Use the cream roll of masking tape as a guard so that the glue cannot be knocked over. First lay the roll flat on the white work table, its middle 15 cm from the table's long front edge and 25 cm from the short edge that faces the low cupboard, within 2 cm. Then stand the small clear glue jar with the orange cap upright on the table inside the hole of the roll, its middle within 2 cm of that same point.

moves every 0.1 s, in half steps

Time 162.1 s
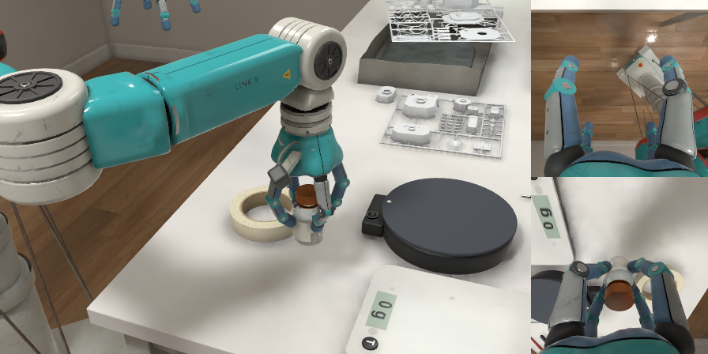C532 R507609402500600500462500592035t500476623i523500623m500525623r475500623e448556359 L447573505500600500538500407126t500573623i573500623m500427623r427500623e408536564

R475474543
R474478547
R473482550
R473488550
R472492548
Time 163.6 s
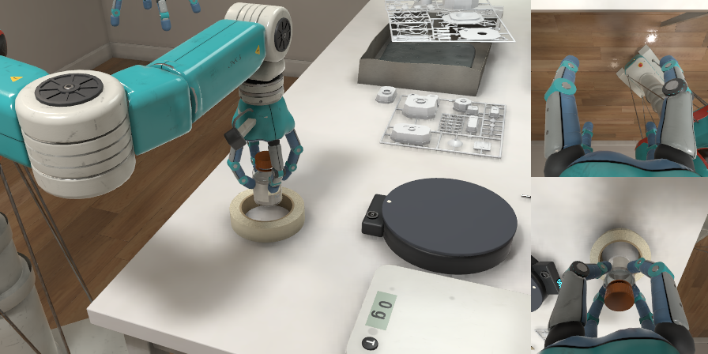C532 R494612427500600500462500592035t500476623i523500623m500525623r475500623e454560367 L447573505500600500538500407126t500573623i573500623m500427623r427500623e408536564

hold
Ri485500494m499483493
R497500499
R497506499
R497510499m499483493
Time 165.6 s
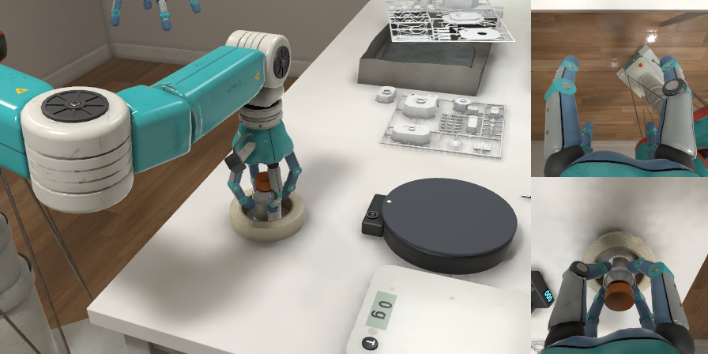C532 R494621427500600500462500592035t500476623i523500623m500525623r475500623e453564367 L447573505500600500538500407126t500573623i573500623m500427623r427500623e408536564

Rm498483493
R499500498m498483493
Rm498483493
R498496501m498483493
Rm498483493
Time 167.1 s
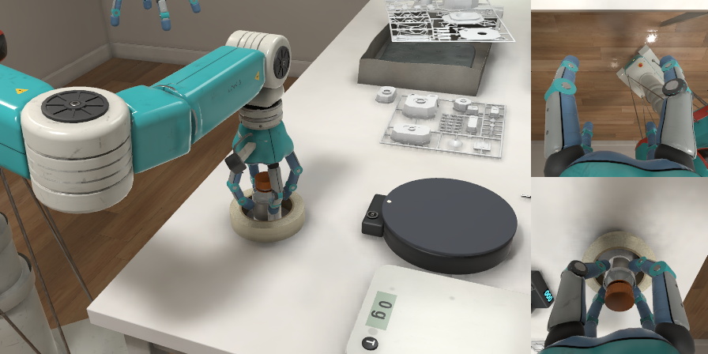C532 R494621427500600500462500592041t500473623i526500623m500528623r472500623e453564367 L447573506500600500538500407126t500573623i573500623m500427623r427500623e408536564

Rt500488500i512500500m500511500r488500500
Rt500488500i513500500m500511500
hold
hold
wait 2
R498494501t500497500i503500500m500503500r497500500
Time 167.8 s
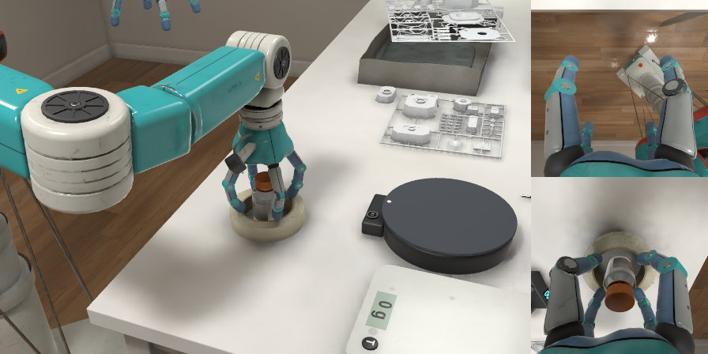C532 R494621427500600500462500592065t500461623i540500623m500539623r460500623e453564367 L447573506500600500538500407126t500573623i573500623m500427623r427500623e408536564

R497488499
R497478499t500496500i504500500m500504500r496500500
R497464499t500496500i504500500m500504500r496500500
R498454501t500496500i504500500m500504500r496500500
R500444500t500496500i504500500m500505500r496500500
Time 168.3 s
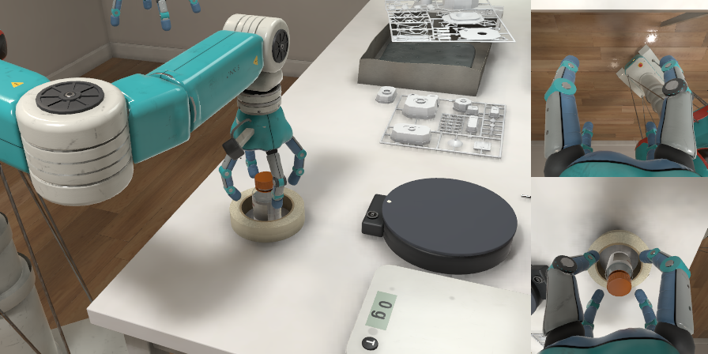C532 R493614427500600500462500592075t500455623i544500623m500544623r456500623e454561367 L447573506500600500538500407126t500573623i573500623m500427623r427500623e408536564

R501436497t500496500i504500500r496500500
R501432496t500489500i511500500m500511500r489500500
R497430491t500481500i519500500m500518500r482500500
R491432480t500477500i521500501m500522500r479500501
R483436470t500483499i518500499m500518499r482500499
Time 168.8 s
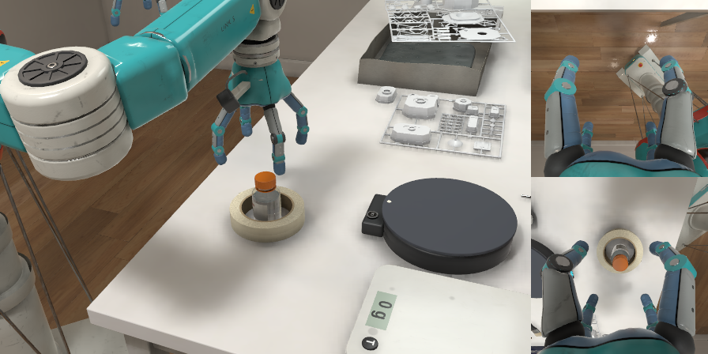C532 R493598426500600500462500592105t500440624i559500624m500558624r442500624e453554365 L447573506500600500538500407126t500573623i573500623m500427623r427500623e408536564

R480440461t500492499i510500499r490500499
R478448455
R476458451
R478466450r499500500
R482474460
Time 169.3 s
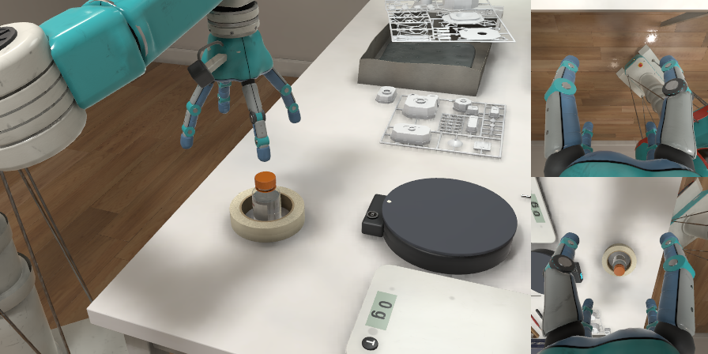C532 R488584413500600500462500592126t500427623i573500623m500573623r428500623e445545356 L447573505500600500538500407126t500573623i573500623m500427623r427500623e408536564

R485480469
R488486479
R493490486
R495494491
hold
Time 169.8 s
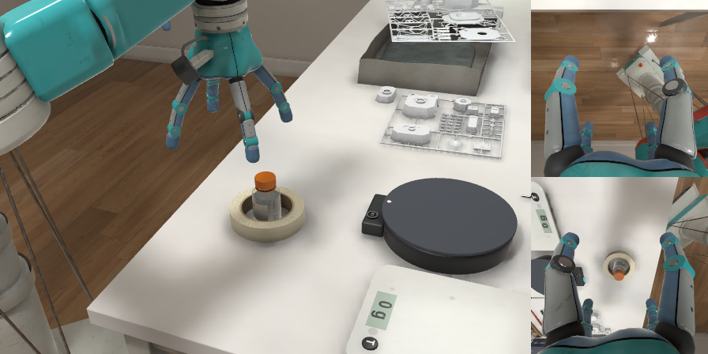C532 R485581407500600500462500592126t500427623i573500623m500573623r427500623e441542352 L447573505500600500538500407126t500573623i573500623m500427623r427500623e408536564

hold
hold
hold
hold
hold
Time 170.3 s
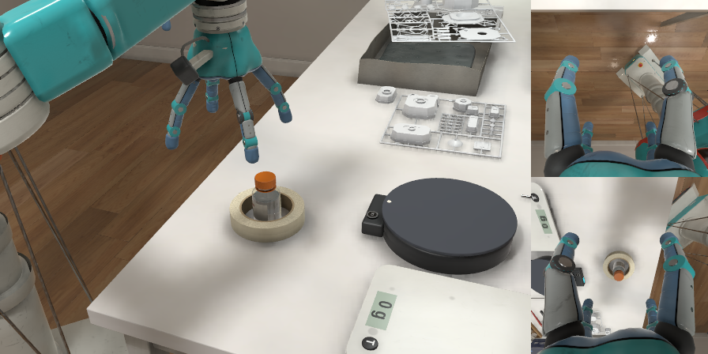C532 R485581407500600500462500592126t500427623i573500623m500573623r427500623e441542352 L447573505500600500538500407126t500573623i573500623m500427623r427500623e408536564

hold
hold
hold
hold
hold
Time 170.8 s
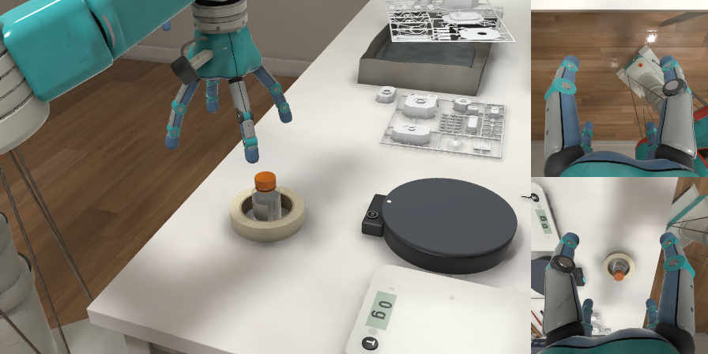C532 R485581407500600500462500592126t500427623i573500623m500573623r427500623e441542352 L447573505500600500538500407126t500573623i573500623m500427623r427500623e408536564

done
